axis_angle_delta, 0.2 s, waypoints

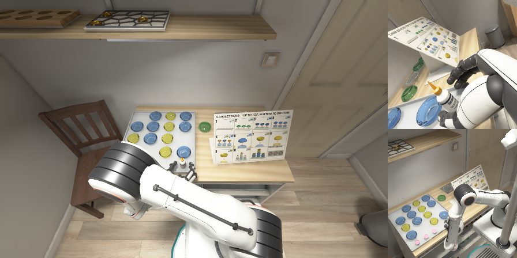R 400 217 55, 92 -17 -36, -18 -98 0, 64, tips 21 24 176, 34 109 178, 9 110 178, -14 57 94, -30 55 85. Base. Head 0 50. Camera 17 159 828, 64 0 -77, 0 -100 0

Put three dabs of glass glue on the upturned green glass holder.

position: 0.8 -0.1 -0.4; rotation: 0.21 0.40 0.89 0.1; gripper: 6.5; thumb: 0.0 0.0 0.0; index: 0.0 0.0 0.0; middle: 0.0 0.0 0.0; ring: 0.0 0.0 0.0; little: 0.0 0.0 0.0
base: 0.0 0.0 0.0
